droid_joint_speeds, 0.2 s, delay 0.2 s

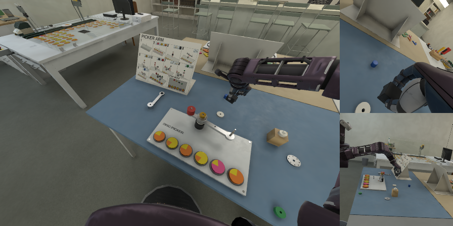R joints 115 34 -126 95 70 -74 106, 582 -206 139, 1 0 -100, 73 -68 1, 22, tips 13 22 104, 19 56 105, 5 56 105, -8 35 47, -18 35 43. Torso joints 637. Base. Camera 126 12 512, 62 12 -78, 19 -98 0

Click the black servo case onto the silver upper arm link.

[0.34, -0.03, -0.22, 0.94, -0.07, 0.04, 0.57, 0.91, 0.000, 0.000, 0.000, 0.000, 0.000, 0.000, 0.000, 0.000, 0.000, 0.000, 0.000, 0.000, 0.000, 0.000, 0.000, 0.001, 0.000, 0.000, 0.00]
